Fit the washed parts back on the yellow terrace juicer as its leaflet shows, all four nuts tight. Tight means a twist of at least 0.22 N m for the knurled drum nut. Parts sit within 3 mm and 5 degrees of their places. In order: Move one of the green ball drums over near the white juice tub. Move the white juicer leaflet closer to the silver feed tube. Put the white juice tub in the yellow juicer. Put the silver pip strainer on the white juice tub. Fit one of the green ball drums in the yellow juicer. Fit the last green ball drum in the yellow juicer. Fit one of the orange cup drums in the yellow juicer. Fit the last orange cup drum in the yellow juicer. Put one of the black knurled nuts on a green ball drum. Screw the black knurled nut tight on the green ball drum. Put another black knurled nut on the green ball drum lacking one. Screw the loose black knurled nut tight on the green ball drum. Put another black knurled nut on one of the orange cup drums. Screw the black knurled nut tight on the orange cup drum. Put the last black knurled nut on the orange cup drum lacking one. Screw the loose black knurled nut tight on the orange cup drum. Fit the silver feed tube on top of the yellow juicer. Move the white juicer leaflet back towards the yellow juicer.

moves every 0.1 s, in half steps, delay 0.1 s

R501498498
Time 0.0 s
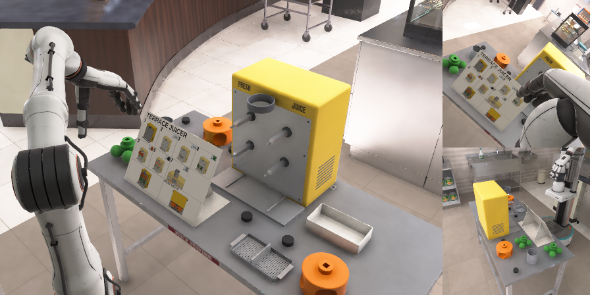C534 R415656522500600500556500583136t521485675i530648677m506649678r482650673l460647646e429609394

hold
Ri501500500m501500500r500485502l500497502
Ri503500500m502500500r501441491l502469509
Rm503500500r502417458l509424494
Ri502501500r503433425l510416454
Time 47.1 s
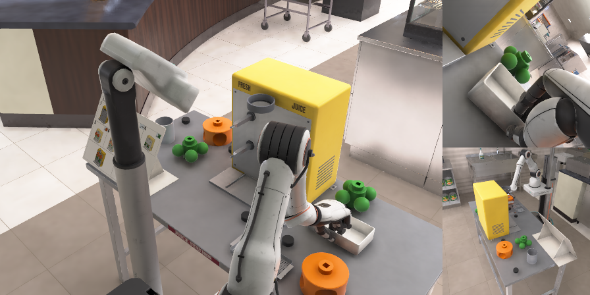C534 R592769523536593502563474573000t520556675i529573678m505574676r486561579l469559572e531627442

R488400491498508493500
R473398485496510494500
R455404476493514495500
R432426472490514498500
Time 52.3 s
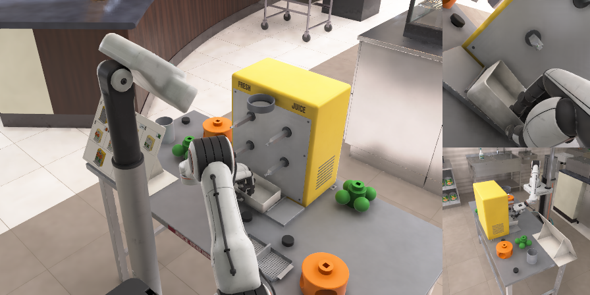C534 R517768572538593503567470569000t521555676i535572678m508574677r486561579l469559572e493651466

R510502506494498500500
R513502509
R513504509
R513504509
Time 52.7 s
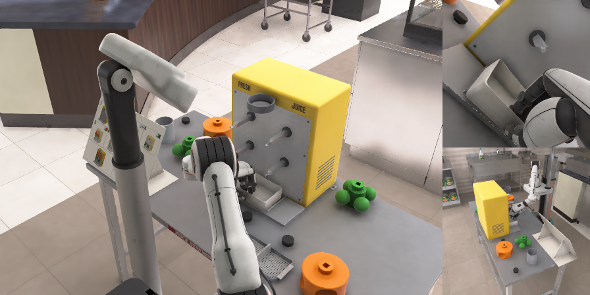C534 R519768574537593500566473570000t521556675i534572678m508575677r486561579l469559572e495652467

R513504509
R512504509
R509504505
hold
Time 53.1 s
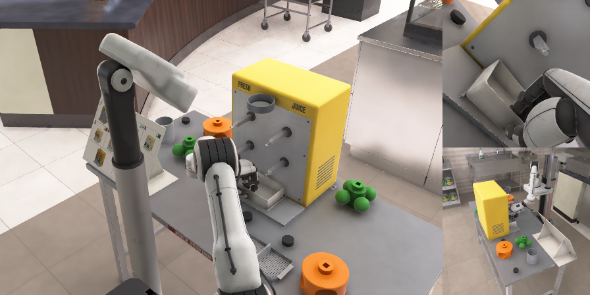C534 R521768576537593500566474570000t521555675i534572678m508574677r486561579l469559572e496654468

hold
hold
R500504494499498497500
R497504490497498497500
R494504487498500495500t505532486i494482492m499481488
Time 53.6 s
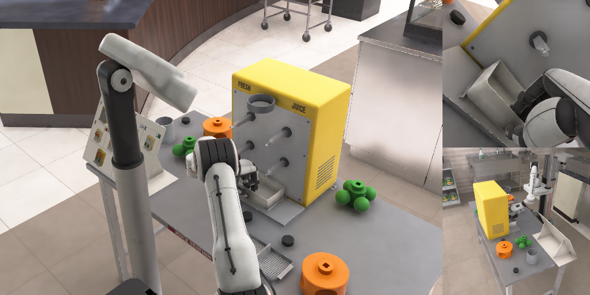C534 R521768576538593500565473571000t521556675i534573678m508575677r486561579l469559572e495654467

R493504484498500495500
R491502484495500496500
R493502484i496479491
hold
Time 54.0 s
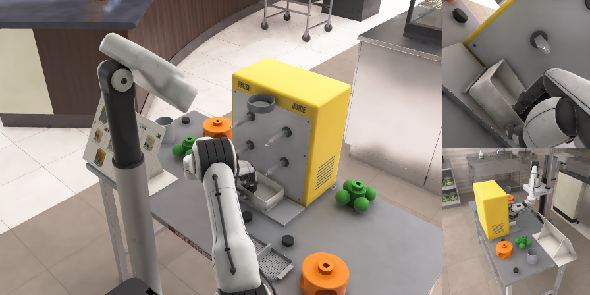C534 R520768574540592498565473571000t521556675i531573678m508575677r486561579l469559572e494654467

hold
hold
hold
R502498501
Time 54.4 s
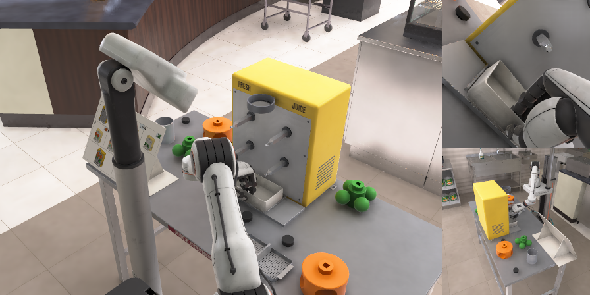C534 R519768573540592498565474572000t521556675i531573678m508574677r486561579l469559572e494653467

R505500504
R509500505
R508498507
R510496508501500498500
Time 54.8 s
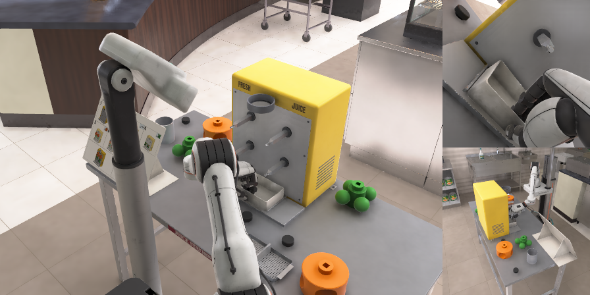C534 R521769575540592498565474572000t521556675i531573678m508574677r486561579l469559572e495655468

R510496508
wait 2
R501496498
hold
R501498498
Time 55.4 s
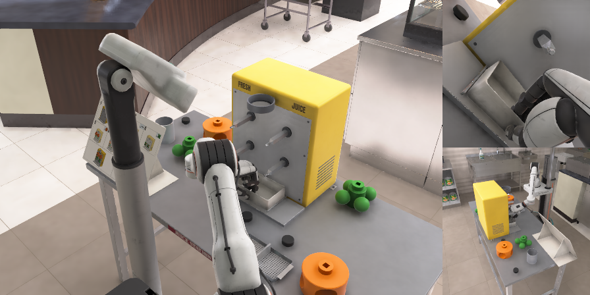C534 R522768576540592498564473572000t521555675i531572678m508574677r486561579l469559572e495655468

R501498498
R501496498
Rt505532487i497481491m499481488
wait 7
R501498498500500500500t502518494i499489496m499489494
Rt500502500i500499500m500499500
Rt500499500i499501500m500501500
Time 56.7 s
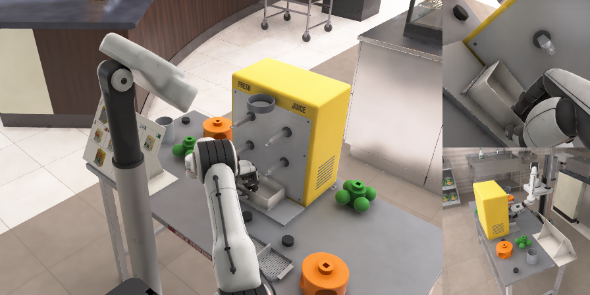C534 R522768576540592497565474572000t521555676i532573678m508574677r486561579l469559572e495655468

Rt500499499i499501499m500501499
Rt500499499i499502499m500502499
Rt500499500i500503500m500502500
Rt500492500i500512500m500509500r500498503l500499502
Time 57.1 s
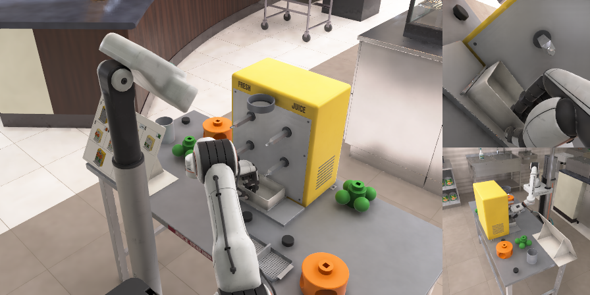C534 R522768576540592498565474572003t521552676i531575678m508577677r486561579l469559572e495655468

Rt501486501i501515501m500513501r500497509l501497507
Rt501490501i502512500r500499507l501498505
Rt500498501r500499504l501497505
Rt500502500r500500503l501499506
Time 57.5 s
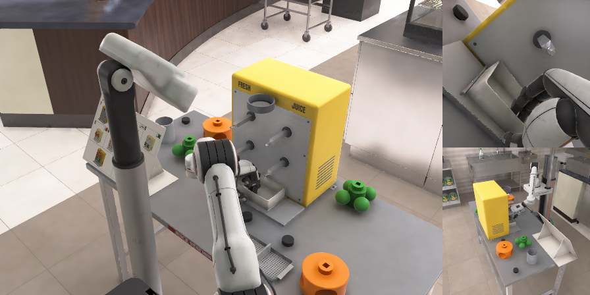C534 R522768576540591498564474572029t521540677i532590678m509590678r486558587l469556578e495655468

Ri501500500
R499484497r500500503l500501504
R499458497r500500503
R488440487r500500503
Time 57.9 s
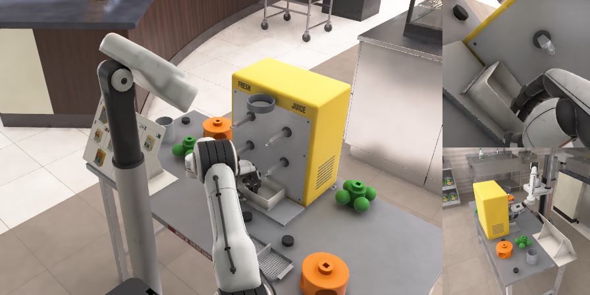C534 R522766576540591498564473572027t521542676i534591678m509590678r486558591l470556584e495653467

R465448463
R449458444498500499500r500499502
R448464435491500501500
R462462436481500505500
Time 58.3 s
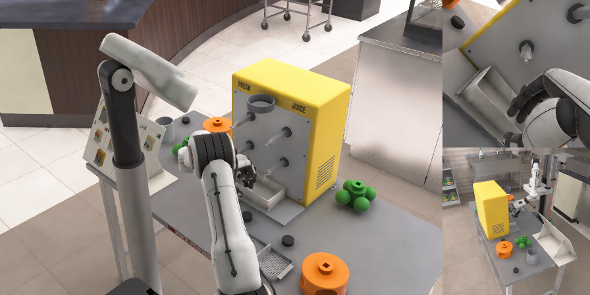C534 R514756567540591497564474572027t521542676i534590678m509590678r486557594l469556584e492643459

R479454443465496514500
R487450450454490519500
R488450454452484524500
R485456456453478527500
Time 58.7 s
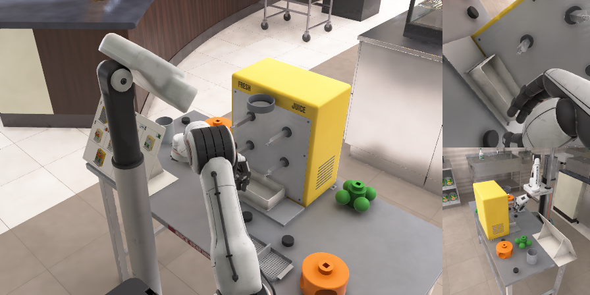C534 R508747554533591476561499579027t521542676i534590678m509590678r486557594l469556584e495635453

R487460456455476528500
R489468457459474529500
R497476458461472528500
R507484453463470529500
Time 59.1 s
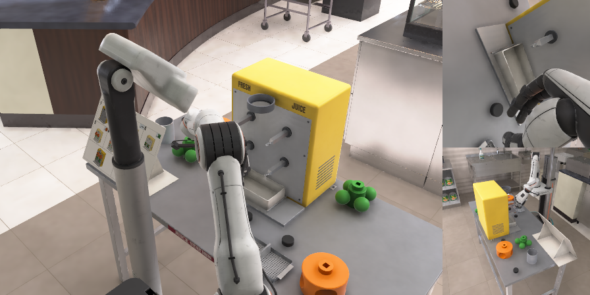C534 R505740544523585453542535584027t521542676i534590678m509590678r486557594l469556584e500632451

R517490451464470531500
R526494450466470532500
R533496448469470535500
R539500444472470539500
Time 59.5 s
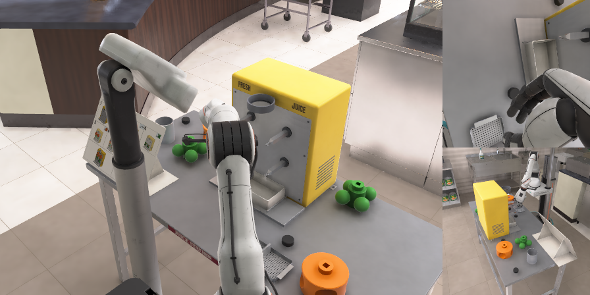C534 R509738533519576437512562578027t521542676i534590678m509590678r486557594l469556584e507632451

R545502444476470540500
R548504448481474544500
R549508450486476546500
R550510453491478550500
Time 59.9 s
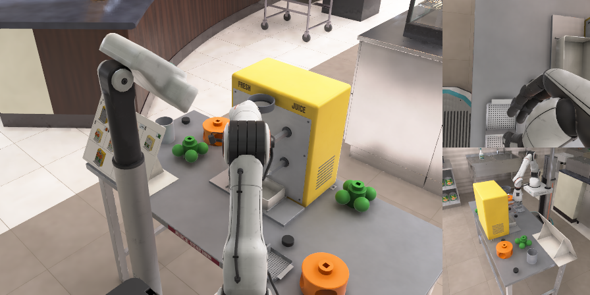C534 R518738521512569429474571565027t521542676i534590678m509590678r486557594l469556584e517632451

R547512460497484552500
R547516467503488553500
R544522474507492554500
R543524482511496554500
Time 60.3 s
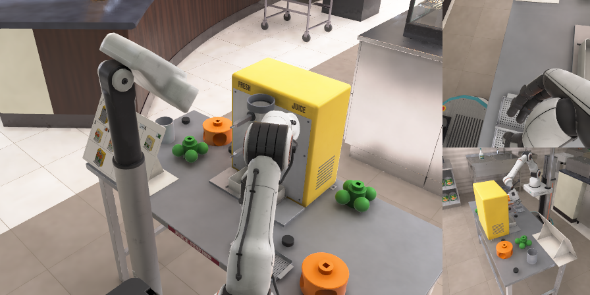C534 R526741514495571430441555560027t521542676i534590678m509590678r486557594l469556584e530636452

R542524491515500551500
R545526496519504550500
R544526502522508549500
R537536499522510543500
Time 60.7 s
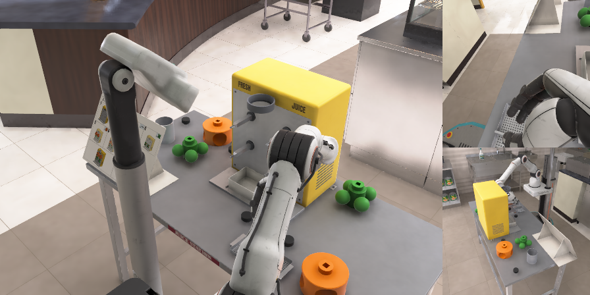C534 R534747514468572439426521564027t521542676i534590678m508590678r486557594l469556584e545645455

R518552492516508530500
R499558485509506516500
R491550484
R494530489
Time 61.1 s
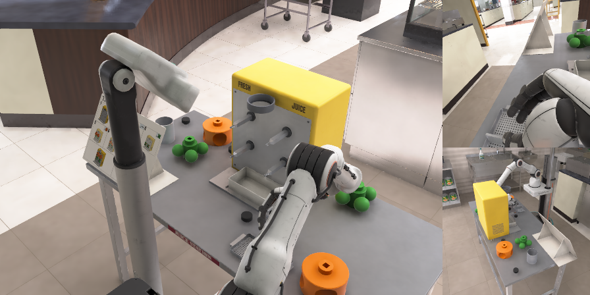C534 R536758513451570449427500569027t521542676i534590678m508590678r486557594l469556584e552653456

R496512494
hold
hold
R495516492
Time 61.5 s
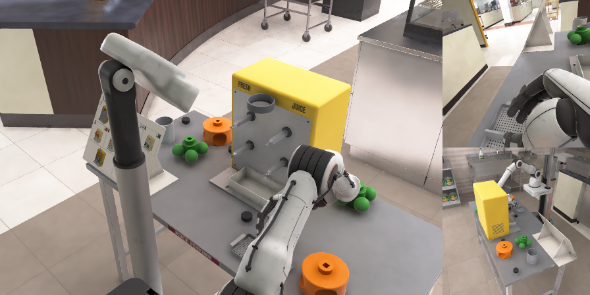C534 R535760512451570449428500569027t521542676i534590678m508590678r486557594l469556584e552654457

R487534484
R483544478500498500500
R485540479
R486536482
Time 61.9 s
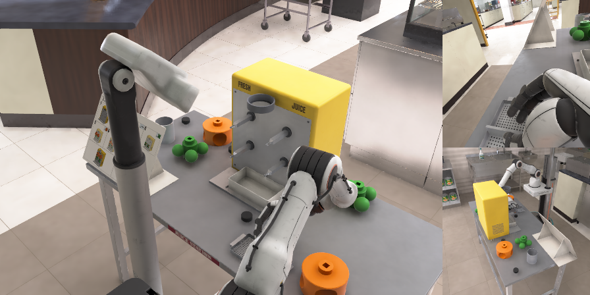C534 R533768509451570448427500568027t521542676i534590678m508590678r486557594l469556584e552656458

R489524485
R493512491
hold
Rm500502501
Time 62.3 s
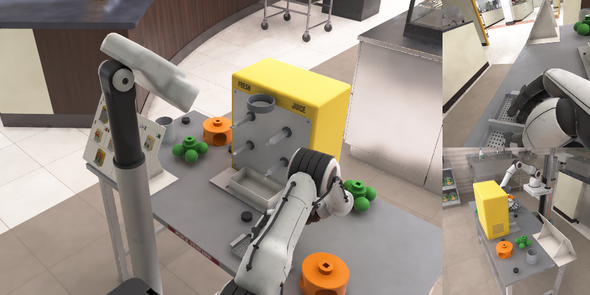C534 R531772507451570448427500568026t521542676i534590678m509589677r486557594l469556584e552657459

hold
Rt500502500i500498500m500499501
Rt500505500i500496500m500497501
Ri500495500m500496501
Rt500504500i500495500m500495500
Rt500504500i500495500m500495500
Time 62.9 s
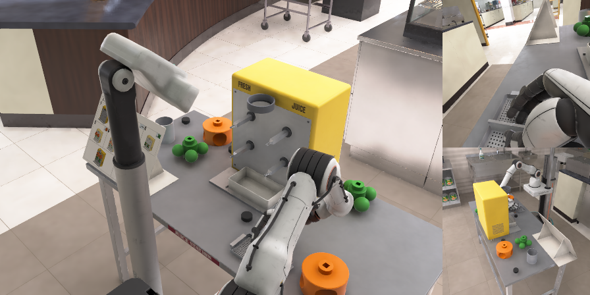C534 R531772507451570449427500569018t522547676i534586678m509587678r486557594l469556584e552657459

Rt500504500i500495500m500495500
Rt500504500i500495500m500495500
Rt500504500i500495500m500495500
Rt500504500i500495500m499494500
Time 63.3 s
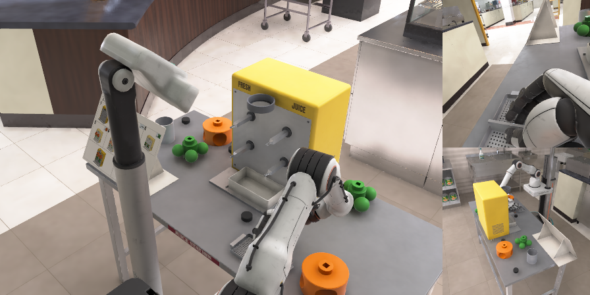C534 R531772507451570448427500569008t522551677i534580678m510581678r486557594l469556584e552657459

Rt500499500i500495500m499494500
Ri500498500m500494500
Rt500507498i499498499m500498499r500500499
Rt501514496i499496498m500499498r500500496l501500496
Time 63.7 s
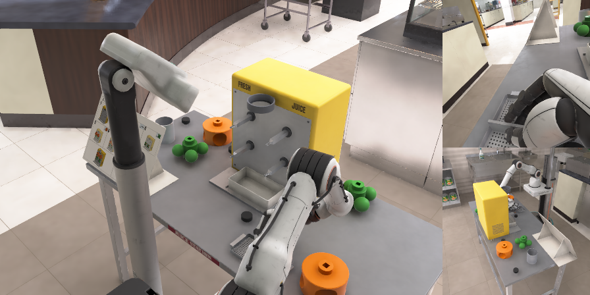C534 R531772507451570448427500569004t522550677i534576679m509575678r486557594l469556584e552657459

Rt501518495i498494497m499497497
Rt501516495m499495497r500500496l501501496
R501496498i498493498r500500496l501501496
R502470501501500498500r500500496
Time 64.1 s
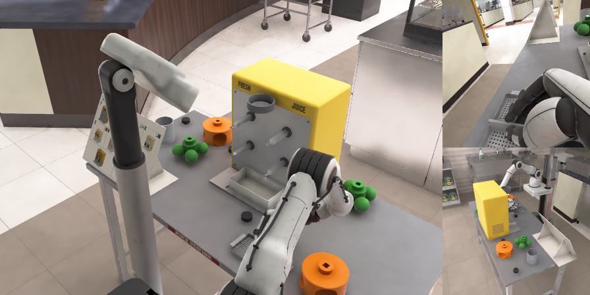C534 R531772507451570448427500569001t521554676i533576678m509577677r486557589l470557580e552657459

R502436507501502498500t501512496m500496498r500501496l500501497
R504406517499506497500t502513496i499493497m500495498r500501496l500501497
R507394522499508497500t502514496i499493497m499494498r499501496l500501497
R508390529497512497500r499501496l500501497
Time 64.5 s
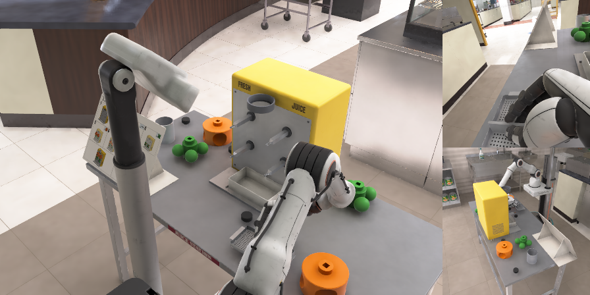C534 R531758509451571450429501571001t521554676i534576678m509578678r486557584l470558575e548646453

R508390535497516497500m499493497
R507392537497516497500r500502498l500501498
R505392536496516499500
R502390533496518499500
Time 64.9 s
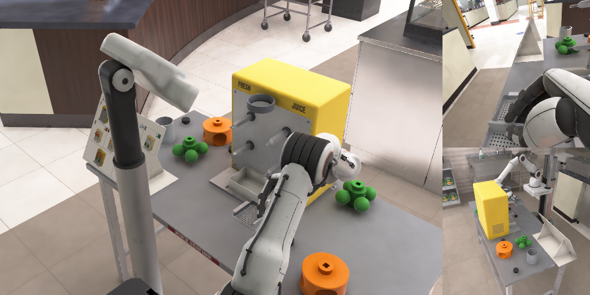C534 R533735518448572454438505578001t521554676i534576678m509577678r486559580l469559573e544637447

R500394528496518499500r499502499
R497390525498516499500
R494392521498516499500
R491390518498516499500
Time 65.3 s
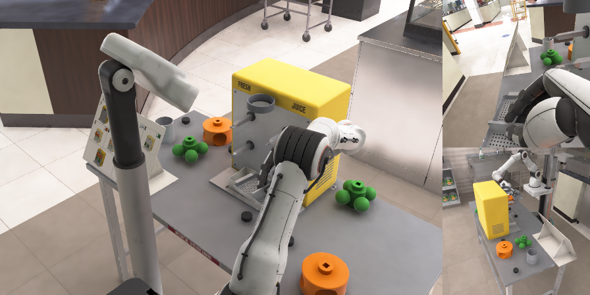C534 R532712524443572460448507585001t521554676i534576678m509577678r485561579l469559572e539629440

R488390515498516499500
R487388512498516499500
R484390507496514499500
R480390503496514499500
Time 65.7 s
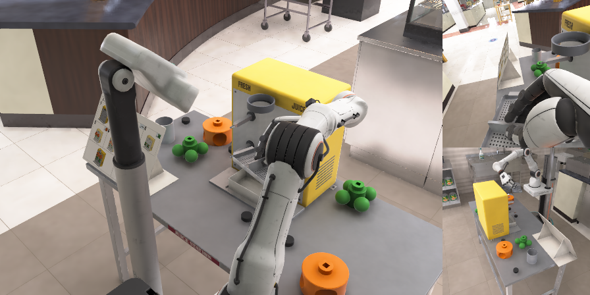C534 R529688528439571465459510591001t521554676i534576678m509577678r485561579l469559572e534623432

R477390500497514497500
R472390496497514497500
R469388492497516497500
R466392489497516497500
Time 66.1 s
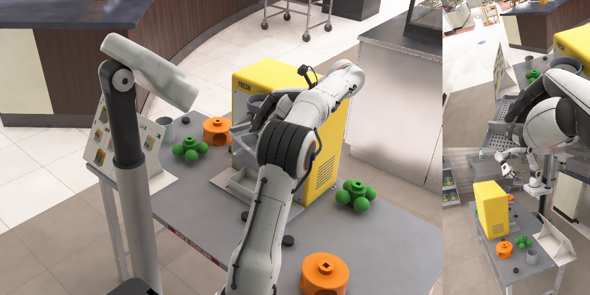C534 R523665528437572470470513594001t521554676i534576678m509577678r485561579l469559572e528617425

R463394486495514496500
R457396483495516496500
R454396480496518494500
R452398475495518492500
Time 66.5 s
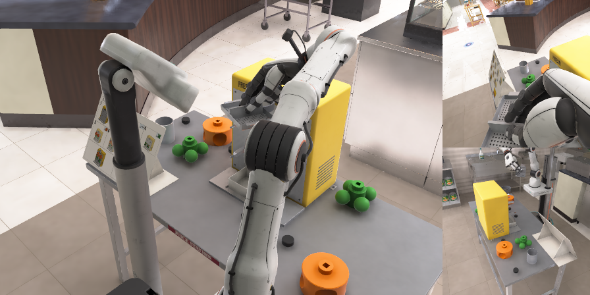C534 R515642526436573476483517597001t521554676i534576678m509577678r485561579l469559572e522613417

R450400474495520490500
R446400473495524490500
R445402470494528487500
R444404468495536485500t503513496i498492497
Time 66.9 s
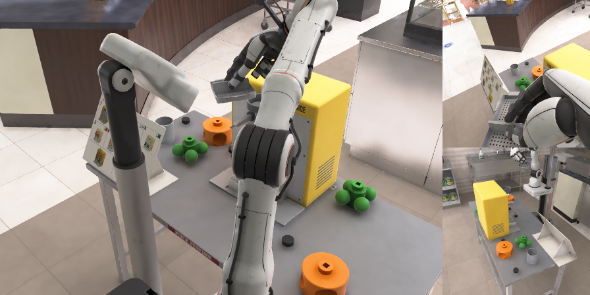C534 R504622521439577483501522598001t521554676i534576678m509577678r485561579l469559572e516611409

R444402468498546484500
R452408473501554485500
R465420480503558486500
R478436491506560490500
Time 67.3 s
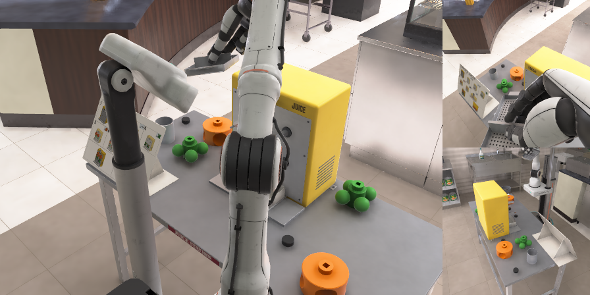C534 R493603517445584504539521590001t521554676i534576678m509577678r485561579l469559572e511610402

R489452502507560494500
R497474514508560497500
R499494525508562497500
R498518533507560498500
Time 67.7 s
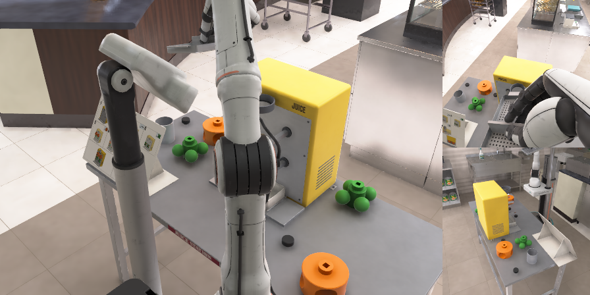C534 R491594520458585532576514563001t521554677i534576678m509577678r485561579l469559572e508610402

R496540544507560498500
R493566551506560496500
R490586554504558495500
R489598551504550495500
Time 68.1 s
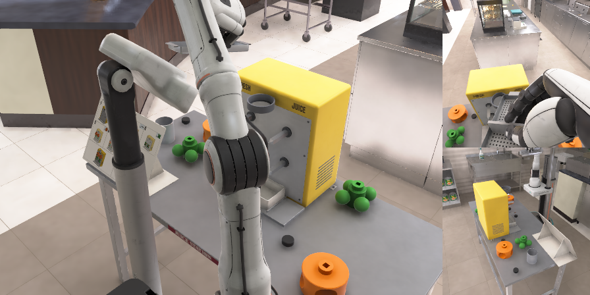C534 R491603530479582552597510523001t521554677i534576678m509577678r485561579l469559572e503611408

R489604550502544494500
R490604541502538494500
R491606539502532494500
R495608535502528494500
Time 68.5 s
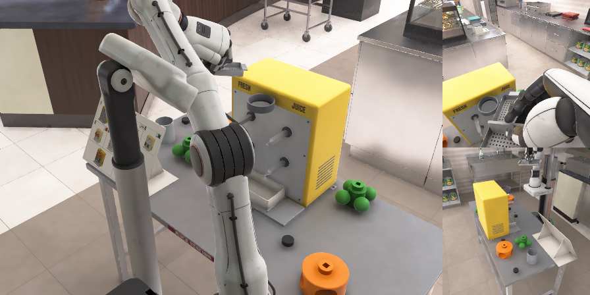C534 R489625541500581559599506492001t521554677i534576678m509577678r485561579l469559572e498614417

R496606533500526496500
R497606529500526496500
R498604527501524496500
R501606524501522496500
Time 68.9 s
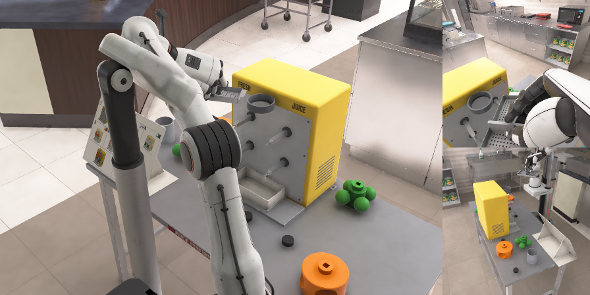C534 R489649549515580558596503472001t521554677i534576678m509577678r485561579l469559572e492618427

R503604520501520496500
R505606519503520497500
R506606517503520497500
R508606514503518497500
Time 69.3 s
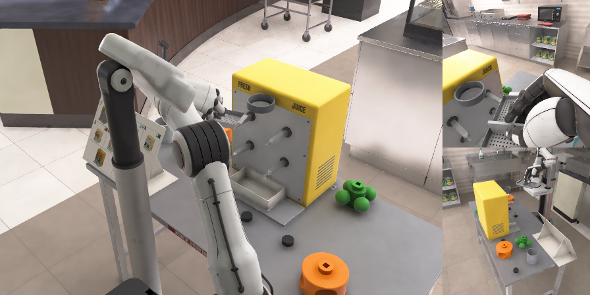C534 R490672554526578557590501457001t521554677i534576678m509577678r485561579l469559572e488625437

R509606510503518497500
R510608508503518497500
R510606506503516497500
R513608501503516497500
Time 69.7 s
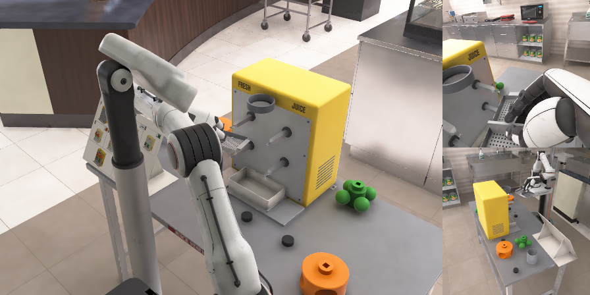C534 R492696557537575555583500444001t521554677i534576678m509577678r485561579l469559572e484634447

R514608497505516498500
R517604496505516498500
R517598494503514499500
R512560496500508500500
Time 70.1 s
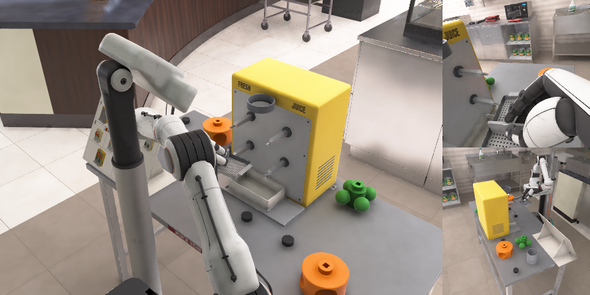C534 R496720557546572552575500434001t521554677i534576678m509577678r485561579l469559572e481644456

R503516497
hold
hold
R515540501503506499500
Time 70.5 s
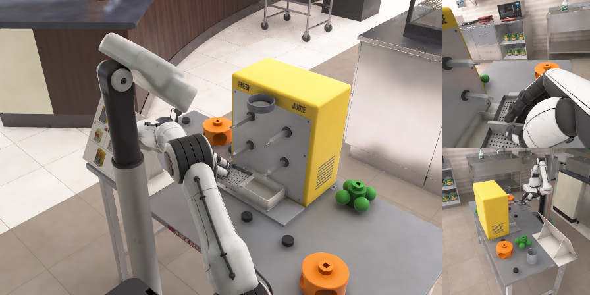C534 R497725557547572551574500433001t521554677i534576678m509577678r485561579l469559572e481645457

R531582508503512497500
R548598525503512497500
R556578543503506499500
R566562556502502501500
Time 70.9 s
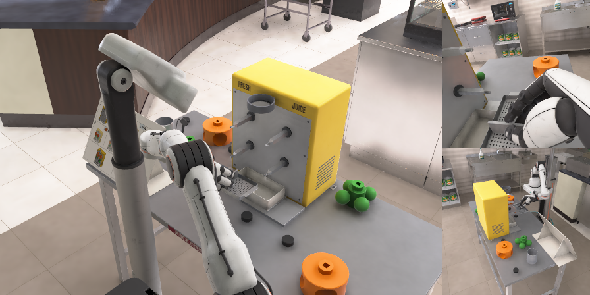C534 R505741561552570549569500427001t521554677i534576678m509577678r485561579l469559572e482658466

R568546563
R564536561
R558530555
R544520541
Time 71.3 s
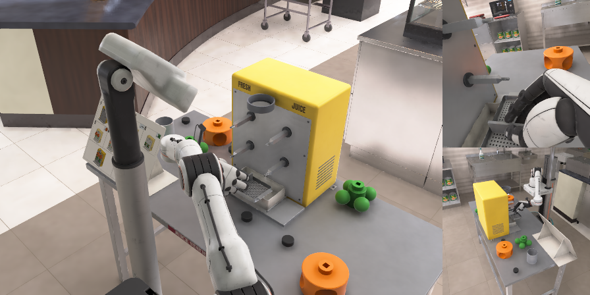C534 R519752575552570548568500426001t521554677i534576678m509577678r485561579l469559572e488674474

R530510527
R516502515
hold
hold
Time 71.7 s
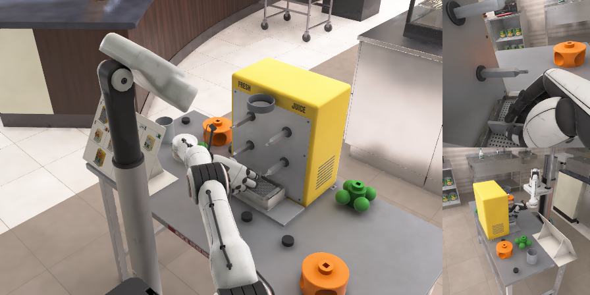C534 R524755580552570548568500427001t521554677i534576678m509577678r485561579l469559572e490679476

R499496497
R501496498501500498500
R504498500501502496500
R506498502503502497500i498491497m500494497
